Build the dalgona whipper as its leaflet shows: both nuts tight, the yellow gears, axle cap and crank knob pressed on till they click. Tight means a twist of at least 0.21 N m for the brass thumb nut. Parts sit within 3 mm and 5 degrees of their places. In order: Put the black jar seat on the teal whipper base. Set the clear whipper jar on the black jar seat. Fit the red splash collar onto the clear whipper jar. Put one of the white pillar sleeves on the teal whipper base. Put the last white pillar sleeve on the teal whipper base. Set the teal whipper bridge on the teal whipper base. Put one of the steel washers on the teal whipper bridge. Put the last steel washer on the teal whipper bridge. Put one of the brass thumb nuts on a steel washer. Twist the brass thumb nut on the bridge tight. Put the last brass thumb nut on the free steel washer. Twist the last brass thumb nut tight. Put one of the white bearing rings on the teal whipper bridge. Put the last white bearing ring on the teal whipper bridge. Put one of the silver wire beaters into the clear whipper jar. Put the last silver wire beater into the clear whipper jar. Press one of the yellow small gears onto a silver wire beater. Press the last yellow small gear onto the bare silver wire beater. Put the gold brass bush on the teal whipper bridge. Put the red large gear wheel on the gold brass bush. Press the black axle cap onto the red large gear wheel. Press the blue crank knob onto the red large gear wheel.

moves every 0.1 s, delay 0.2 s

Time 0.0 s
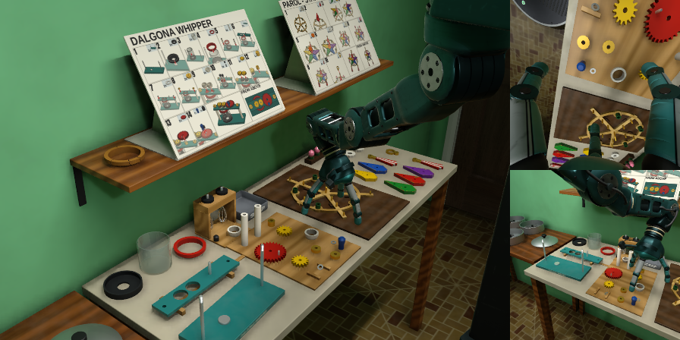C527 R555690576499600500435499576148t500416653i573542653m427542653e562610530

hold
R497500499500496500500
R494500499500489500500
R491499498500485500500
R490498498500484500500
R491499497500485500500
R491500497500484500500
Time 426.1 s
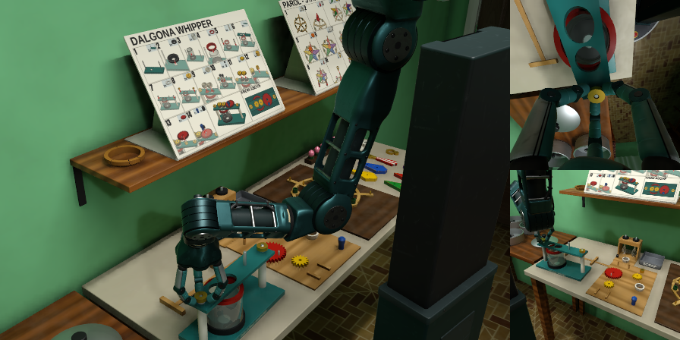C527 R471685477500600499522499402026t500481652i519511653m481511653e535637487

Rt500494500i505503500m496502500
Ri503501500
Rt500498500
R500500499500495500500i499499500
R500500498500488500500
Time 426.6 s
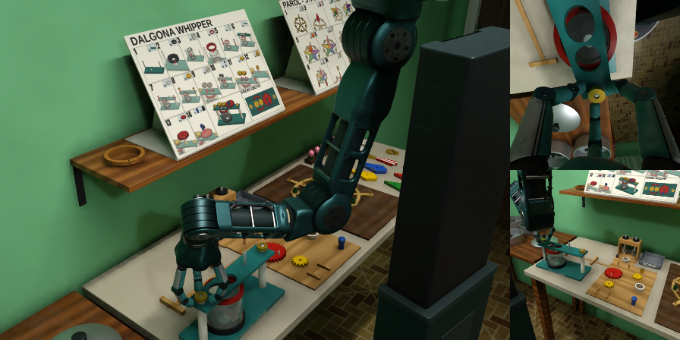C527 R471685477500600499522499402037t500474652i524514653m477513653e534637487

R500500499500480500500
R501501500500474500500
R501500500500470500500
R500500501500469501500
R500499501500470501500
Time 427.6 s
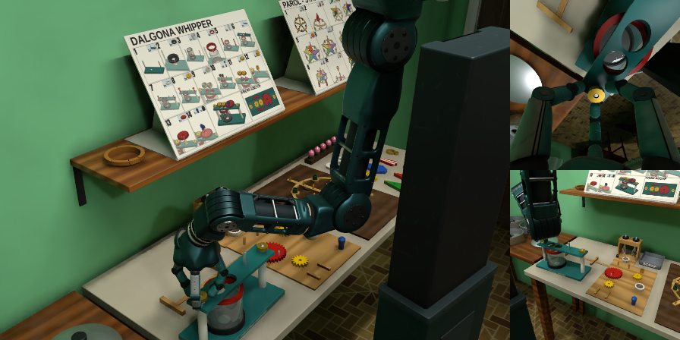C527 R471685477501600501591499458037t500474652i523513652m477513653e548639493

R500500501500476501500
R500500500500489501500
hold
R500500500500500500500
Rt500504500i496497500m504497500
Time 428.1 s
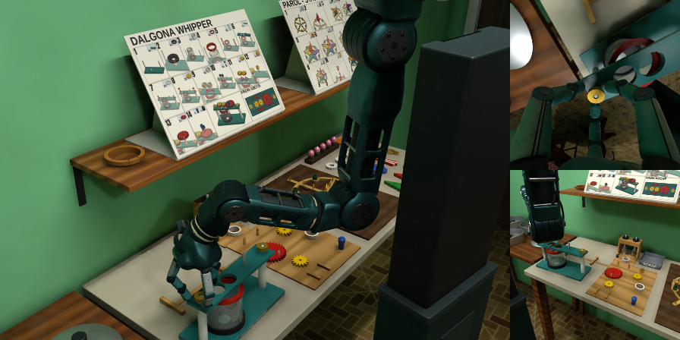C527 R471685477500600500600500495037t500474652i523513652m477513653e550640495

hold
Rt500504500i496497500m505497500
Rt500504500i495497500m505497500
Rt500504501i495497500m501500500
Rt500504500i500500499
Rt500505500i500500499
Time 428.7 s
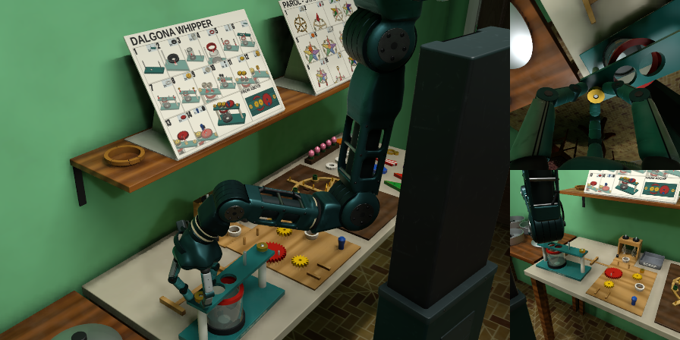C527 R471685477500600500600500495026t500479652i519511653m481511653e551640495

Rt500501500i498499499m502499499
R500500500t500505498i490494497m509495497
Rt500508496i485492494m514492494
R500500500500504500500t500509495i485492493
R500501500500512500500
R500501500500518500500t500508496m513493494
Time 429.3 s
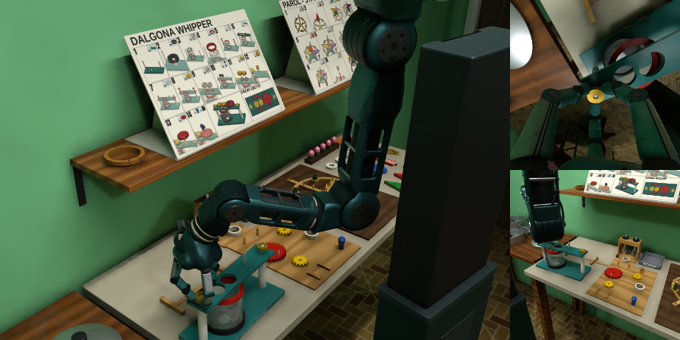C527 R471685477501600500600500493022t500483652i517510653m482511653e550640495

R500501500500519500500m513493494
R500500500500519500500t500510496i485492493m514492493
R500500500500519500500t500511495i484491491m516491491
R500500500500519500500t500510496i485492493m514492493
R500500501500519500500t500508496i487493493m512494494
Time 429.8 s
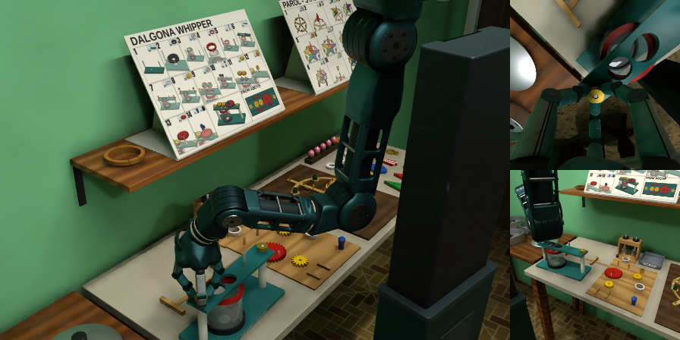C527 R471685477500600500591500460022t500483652i517510653m482510653e548639493

R500500501500519500500m512494494
R500500500500520500500i487493494
R500500500500520500500m513493494
R500500501500519499500m512494494
R500500501500519499500
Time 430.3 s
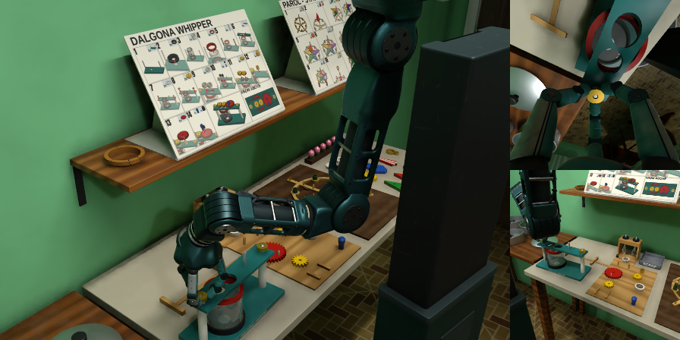C527 R471685477500600499571500429022t500483652i517510653m482510652e544639491

R500500501501519500500
R500500501501519500500m513493494
R500500501500519500500t500509496i486492493m514493493
R500500501500519500500t500508497i487493494m513493494
R500500501500519499500t500509496i485492493m514493493
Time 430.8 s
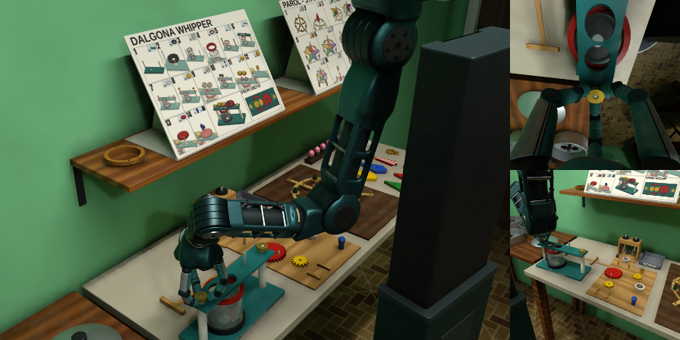C527 R471685477500600500541500409022t500483652i517510653m482510652e538638488

R500500501500514499500t500511495i483491491m516492492
R500500501500507500500t500512494i482490490m518491491
Rm518491491
Rm518491491
Rm518491491
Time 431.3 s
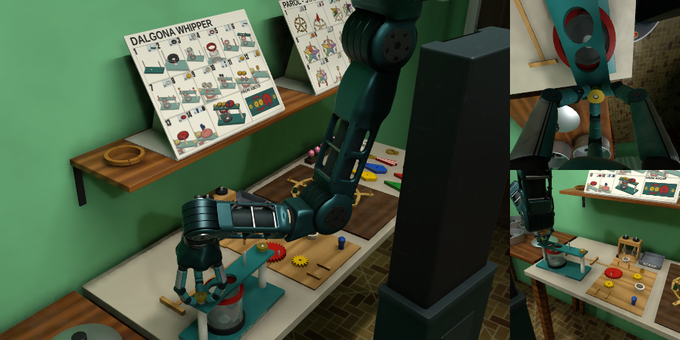C527 R471685477500600500521500402022t500483652i517510653m482510652e535637487

Rt500506498i491495496m509495496
Rt500499500i499500500m501500500
Ri501500500m499500500
Rt500499500i501501500m499501500
Rt500498500i501501500m499501500
Rt500497500i502501500m498501500
Rt500493500i505503499m495503499
Ri504502499m496502499
Rm499501500
Rt500498500
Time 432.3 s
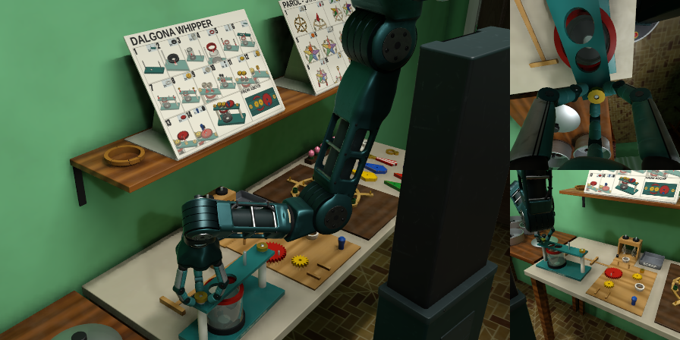C527 R471685478500600500522500402034t500476652i522513653m477513652e535637487

R500500499500496500500
R499500499500488500500
R499500499500480500500
R500500499500473500500
R500500500500470500500
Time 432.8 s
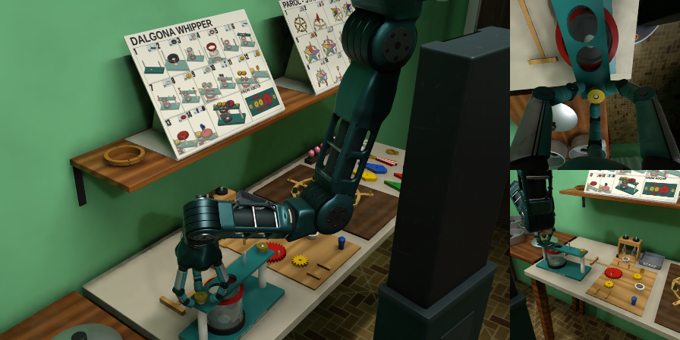C527 R471685477501600500533500406037t500473652i524514652m477513653e537637488

R500500501500469500500
R500499500499470501500
R500499499499470501500
R500500499500470500500
R500500500500469500500
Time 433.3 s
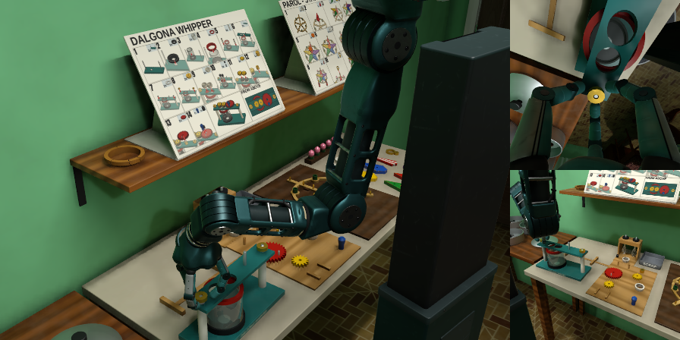C527 R471685477501600500578499438037t500473652i524514652m477513653e545639492

R500500500500469500500
R500501501500470501500
R500501501500477501500
R500500501500489500500
R500500500500497500500
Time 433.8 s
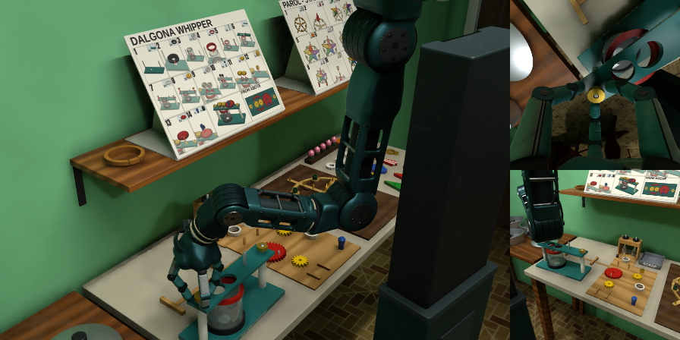C527 R471685477500600501599500489037t500473652i524514652m477513653e550640495

hold
Rt500504500i496498500m505497500
hold
Rt500504500i496498500m505497500
Rt500504500i496498500m505497500
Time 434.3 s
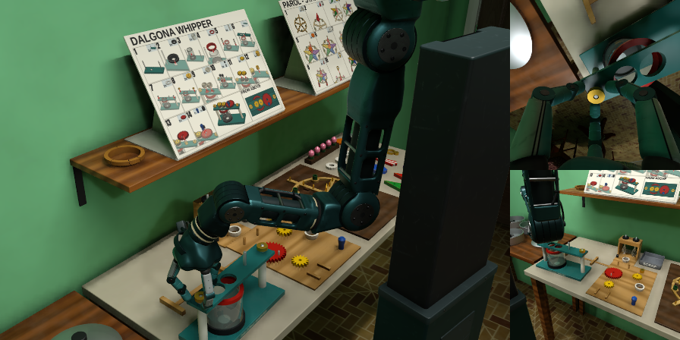C527 R471685477500600501600500495033t500475652i522513652m479512653e551640495

Rt500504500i496498500m501499499
Rt500504500i496498500m500500499
Rt500504500i499500500
Rt500502499i496498498m506496498
Rt500506497i489494495m513492495
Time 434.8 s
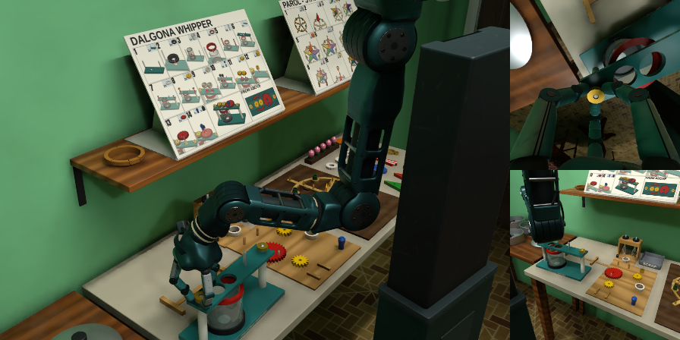C527 R471685477500600501600500495024t500481653i518510653m481511652e551640495

Rt500511494i484491491m518489491
R500500501500504500500t500510495i486492492m515491492
R500500501500512500500t500507497i488494494m512493494
R500499501500518500500
R500499501500519500500
R500499501500519500500
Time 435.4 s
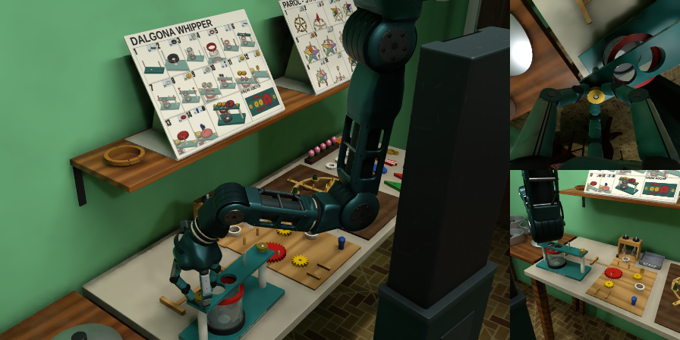C527 R471685477501600500598500480022t500482652i517510652m483510652e550639494

R500499501500519500500i489494495
R500499501500519500500
R500499501500519500500
R500499501500519500500i488493494m513493494
R500499501500519500500
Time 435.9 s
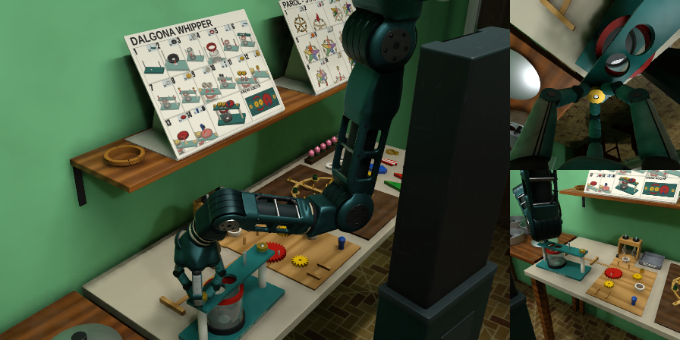C527 R471685477500600500585500447022t500482652i517510652m483510652e546639493

R500499501500519500500i488494494m512493494
R500499501500519499500i487494494m513493494
R501499501500520499500t500509496i486493493m515492493
R501499500501519500500t500510495i484492492m517491491
R501499500501519500500i484491491m517490490
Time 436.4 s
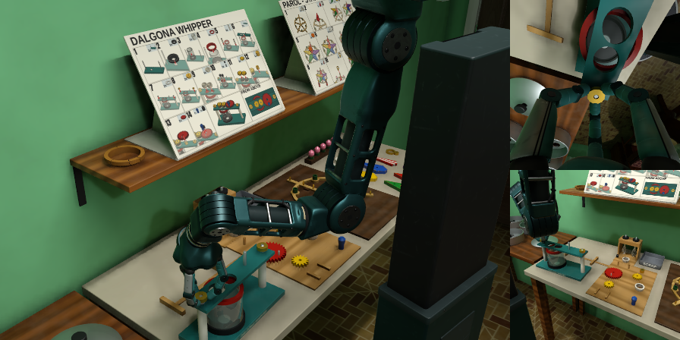C527 R471685477501600499560499420022t500482652i517510652m483510653e541638490

R501500501500519500500t500511495m517491491
R501500501500519500500i483491491m517491491
R501500501500519499500t500508496i486493493m514492493
R500500500500515499500t500509496i485492492m515492492
Rt500507497i488494494m512494494
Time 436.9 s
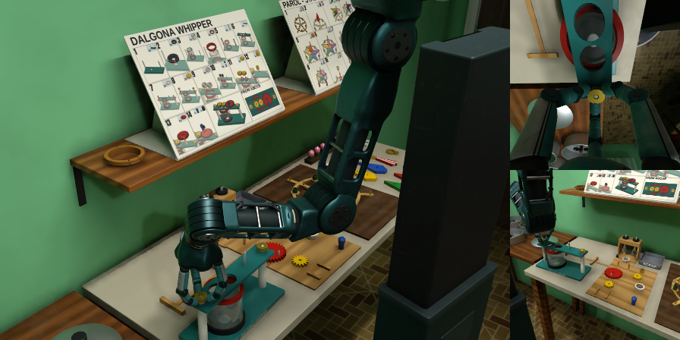C527 R471685477500600500528500404021t500482652i517510652m483510652e536637487

Ri488494494m512494494
R501499500500500500500i488494494m512494494
Ri488494494m512494494
hold
Rt500503498i494497497m506497497
Rt500499500i499500500m500500501
Ri501500500m499500500
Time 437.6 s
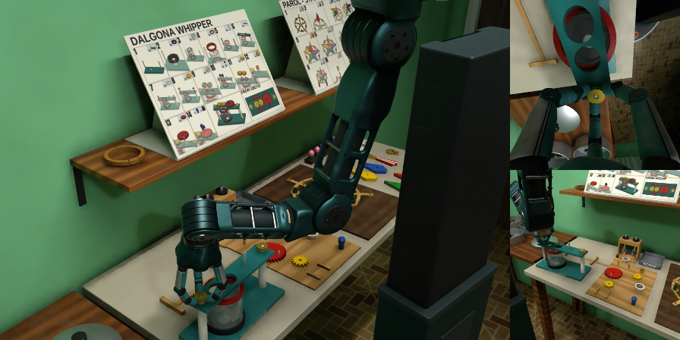C527 R471685477500600500522500402024t500481652i518510652m482510653e535637487

R500500501t500499500i501501500m499501500
Rt500498500i502501500m499501499
R500500500t500497500i502501500m498501500
Rt500494500i504503500m495503499
Rm496502500
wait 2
R500500500500496500500
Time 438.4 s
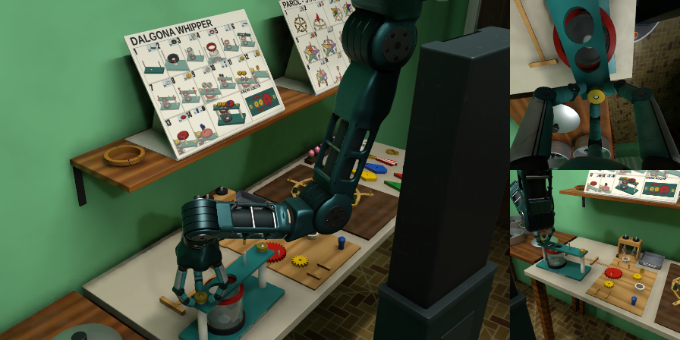C527 R471685477501600500522500402036t500474652i523513653m477513652e535637487

R499500500500488500500t500499501
R499500499500480500500
R500500500500473500500
R501499500500470500500
R501499501500470500500
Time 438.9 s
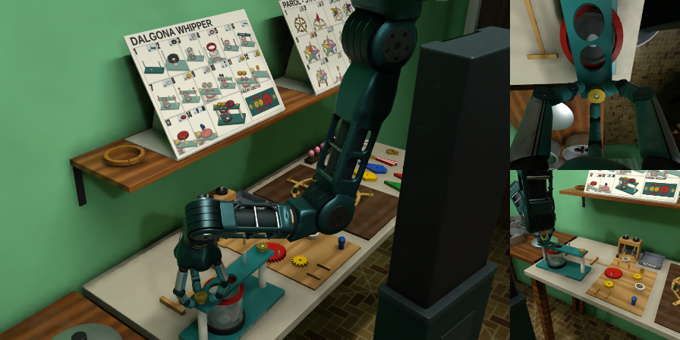C527 R471685477501600500542500409037t500473653i523513653m477513653e538638489

R500500501499470501500
R499501500499469501500
R500501500500469500500
R500500500500470500500
R500499500500470501500
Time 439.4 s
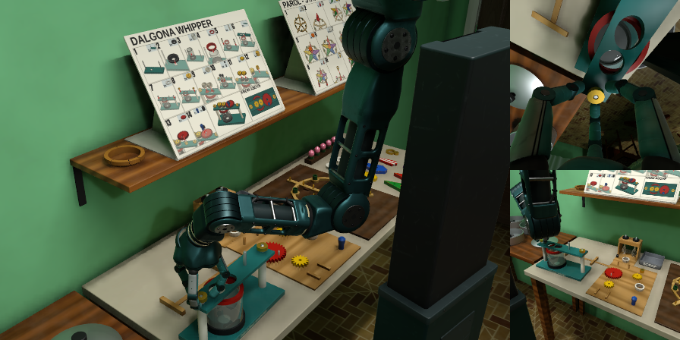C527 R471685477501600500585499448037t500473653i523513653m477513653e547639493

R501500501500470501500
R500500500500476500500
R500500500500488500500
hold
hold
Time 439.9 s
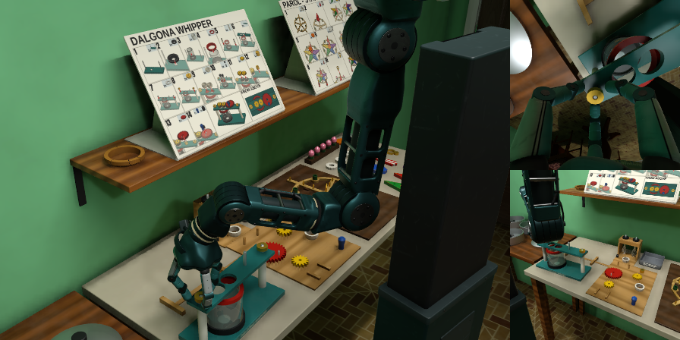C527 R471685477501600501600499495037t500473653i523513653m477513653e551640495

Rt500506500i495497500m505497500
hold
Rt500506500m505497500
Rt500506500i495497500m505497500
Rt500506500i495497500m501500500
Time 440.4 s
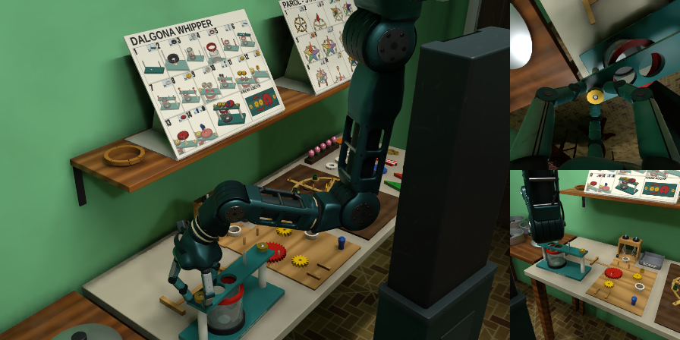C527 R471685477500600501600500495028t500478653i519511653m480511653e551640495

Rt500506500i495497500m500500499
Rt500504498i495497498m507496497
Rt500508495i490494494m514492494
Rt500509495i488493493m516491493
Rt500509495
R500500500500505500500i489494494
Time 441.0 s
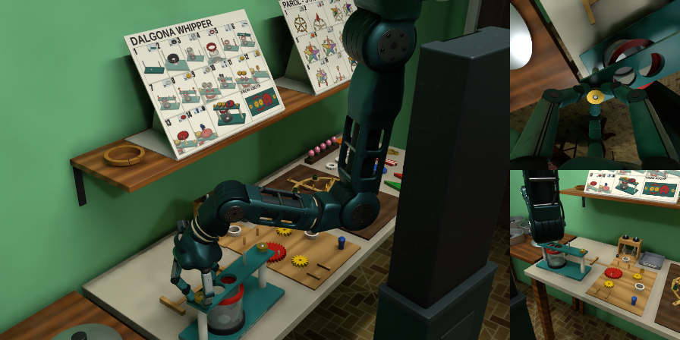C527 R471685477500600501600500495021t500483653i516509653m482510653e551640495

R500500500500512500500i488494494
R499499500500517500500t500509496
R499499500500519500500
R499499500500520500500t500510496i487493493m515491493
R500499500500520500500t500511495i485492492m517490491
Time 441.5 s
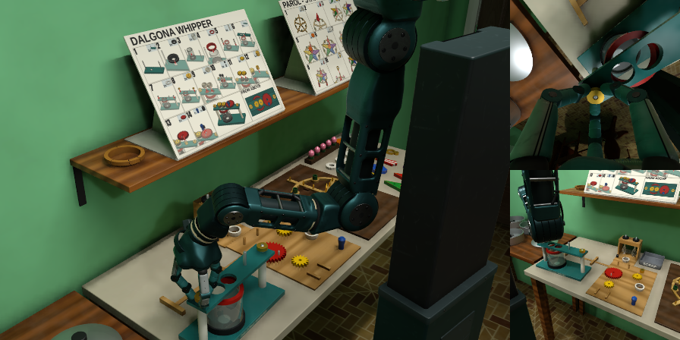C527 R471685477501600500596499473021t500483652i516509652m482510653e549639494

R500499500500519500500t500512494i484492491m519489490
R500499501500519500500i484492491
R500499501500519500500i483492491
R499499501501519500500i484492491
R499499501501519500500
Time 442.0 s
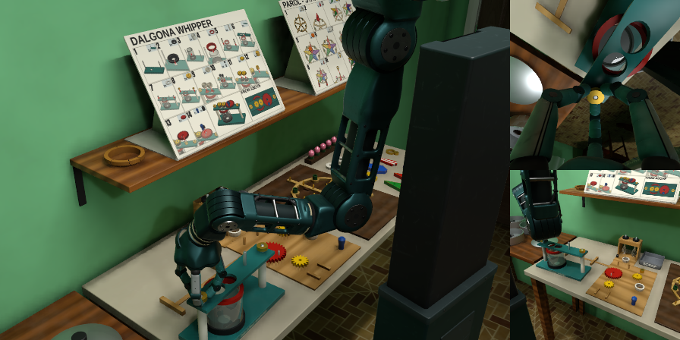C527 R471685478501600499580499441021t500483652i516509652m482510653e545639492

R500498501500519500500i483492490
R500498501500519500500i483492491
R500499501500519500500i483492491
R500499500500519500500i483492491
R500499501500519500500i483492491
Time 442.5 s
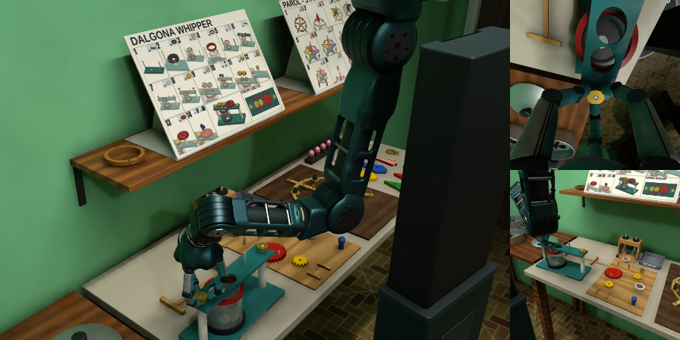C527 R471685478500600499554499416021t500484652i516509652m482510653e541638490

R500499501500519499500i483492491
R499499501500519499500i483493491
R499499501501515500500i483493491
R499499501501508500500i483493491
R499499502500502500500i483493491
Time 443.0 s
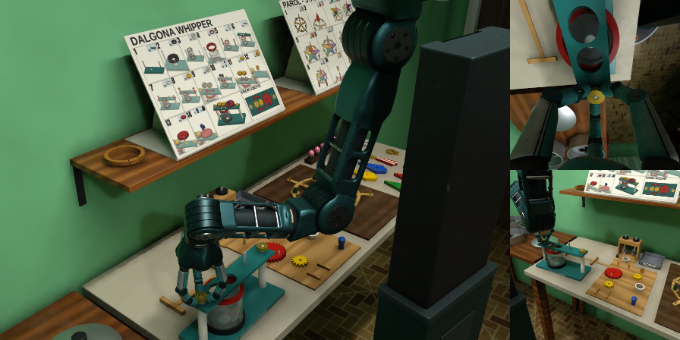C527 R472685478500600500524500403021t500484652i516509652m482510653e535637487

Ri483493491
Rt500511495i482493491
R500500501500500500500i482493490m519490490
Ri482493490
Ri482493491
Ri482493491
R500500500500500500500i482493491
